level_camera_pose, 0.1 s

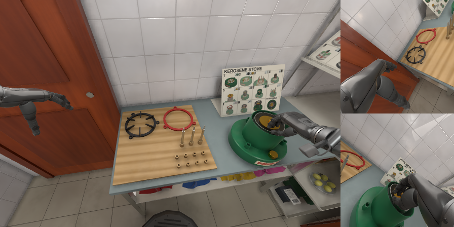R 409 414 326, -3 91 40, -18 -40 90, 7, tips 15 36 124, 19 58 126, 4 58 126, -12 58 122, -27 61 109. L -385 319 296, 0 100 1, -34 1 -94, 96, tips 15 12 123, 21 -106 124, 4 -106 125, -13 -107 122, -28 -104 102. Base. Head 5 45. Camera 632, 0 71 71, 100 0 0
R602604332497591540482460590007t500500500i500500500m500500500r500500500l500500500 L404580324500600501466501406096t500500500i500500500m500500500r500500500l500500500 B500500500 E500500

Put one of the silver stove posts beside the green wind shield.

R594603334497593535482465592007i501500500
